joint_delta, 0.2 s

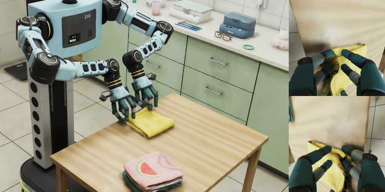R joints 82 29 -105 115 40 -81 -79, 480 -61 834, 57 -4 -82, -82 7 -57, 19, tips 18 -18 131, 19 17 131, -19 18 131, -19 -18 131. L joints 66 38 -89 118 -148 80 80, 487 77 837, 57 -4 -82, 82 -7 57, 16, tips 19 17 131, 19 -16 131, -19 -17 131, -19 17 131. Torso joints 651. Base. Camera 1451 -1158 1766, -55 68 -49, 75 66 7

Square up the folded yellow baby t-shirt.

R506503505505508495497521t500491500i500510500m500510500r500491500 L505501505506507507499521t500509500i500490500m500491500r500510500 B500500500
